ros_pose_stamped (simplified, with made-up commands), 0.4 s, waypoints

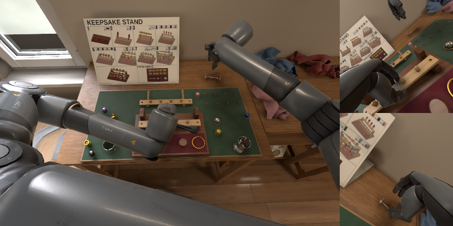R 730 -34 142, 0 0 -100, 96 27 0, 38, tips 17 20 124, 26 74 125, 6 74 124, -15 74 121. L 413 89 74, 2 0 -100, -98 -21 -2, 22, tips 17 -27 123, 25 -66 124, 6 -65 125, -14 -65 121. Base. Head 14 58. Camera 117 17 635, 51 13 -85, 24 -97 0
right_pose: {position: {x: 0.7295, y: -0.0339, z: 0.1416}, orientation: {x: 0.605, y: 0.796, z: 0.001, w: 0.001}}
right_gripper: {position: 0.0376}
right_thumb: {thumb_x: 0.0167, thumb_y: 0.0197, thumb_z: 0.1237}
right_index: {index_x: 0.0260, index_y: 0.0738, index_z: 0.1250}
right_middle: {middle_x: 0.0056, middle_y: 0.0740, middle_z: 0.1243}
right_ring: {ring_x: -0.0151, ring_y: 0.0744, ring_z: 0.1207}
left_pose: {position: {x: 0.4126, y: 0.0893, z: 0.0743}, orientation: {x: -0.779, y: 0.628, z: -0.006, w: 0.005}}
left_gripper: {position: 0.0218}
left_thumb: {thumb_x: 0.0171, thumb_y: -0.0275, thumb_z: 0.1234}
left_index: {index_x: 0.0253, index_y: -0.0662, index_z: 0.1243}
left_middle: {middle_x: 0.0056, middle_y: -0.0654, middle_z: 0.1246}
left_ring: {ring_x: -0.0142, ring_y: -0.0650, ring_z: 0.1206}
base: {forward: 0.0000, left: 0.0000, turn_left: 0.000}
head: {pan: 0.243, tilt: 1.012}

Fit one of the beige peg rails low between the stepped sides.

right_pose: {position: {x: 0.7288, y: -0.0338, z: 0.1423}, orientation: {x: 0.605, y: 0.796, z: 0.001, w: 0.001}}
right_gripper: {position: 0.0378}
right_thumb: {thumb_x: 0.0168, thumb_y: 0.0195, thumb_z: 0.1237}
right_index: {index_x: 0.0255, index_y: 0.0739, index_z: 0.1249}
right_ring: {ring_x: -0.0155, ring_y: 0.0745, ring_z: 0.1206}
left_pose: {position: {x: 0.4127, y: 0.0892, z: 0.0667}, orientation: {x: -0.783, y: 0.622, z: -0.005, w: 0.003}}
left_gripper: {position: 0.0073}
left_thumb: {thumb_x: 0.0191, thumb_y: -0.0511, thumb_z: 0.1153}
left_index: {index_x: 0.0243, index_y: -0.0529, index_z: 0.1204}
left_middle: {middle_x: 0.0056, middle_y: -0.0564, middle_z: 0.1212}
left_ring: {ring_x: -0.0142, ring_y: -0.0624, ring_z: 0.1201}
head: {pan: 0.236, tilt: 1.010}
